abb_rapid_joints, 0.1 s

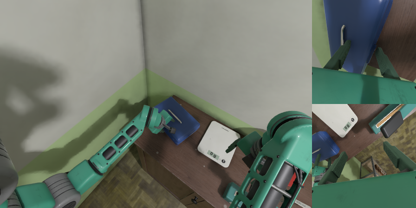R joints -27 52 -11 75 111 159 138, 548 47 280, 0 0 -100, 0 -100 0, 104. L joints 19 -27 38 86 162 80 57, 465 375 77, 48 8 -87, -86 -15 -48, 70. Torso joints 479. Base. Camera 234 64 812, 27 52 -81, 89 -46 0
T_ROB_R: MoveAbsJ [-27.3,52.2,-10.5,75.0,110.5,158.8,137.8], vmax, fine, tool0;
T_ROB_R: g_MoveTo 104.0;
T_ROB_L: MoveAbsJ [18.8,-27.4,37.6,85.9,161.9,79.9,57.4], vmax, fine, tool0;
T_ROB_L: g_MoveTo 69.9;
Set_torso [479.3];
Set_base [0.0,0.0,0.0];

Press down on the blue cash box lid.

T_ROB_L: MoveAbsJ [18.8,-27.5,37.4,85.9,162.1,79.5,57.5], vmax, fine, tool0;
Set_base [0.0,-0.1,0.0];
